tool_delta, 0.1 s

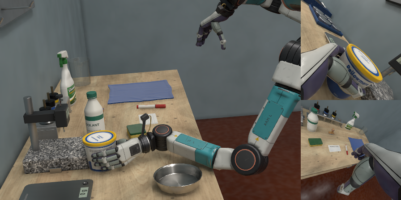R 201 374 1722, 0 100 0, -73 0 68, 93, tips 15 -10 122, 21 103 119, 4 105 123, -13 105 119, -28 101 98. L -219 652 1433, -95 15 28, 29 1 96, 93, tips 15 16 120, 21 -100 120, 4 -95 123, -12 -96 120, -28 -98 100. Camera 714, -2 32 95, 100 7 0

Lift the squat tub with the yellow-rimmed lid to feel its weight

R500501500 L513501500499500499490t500476503i499528503m500523497r501503500l500497498
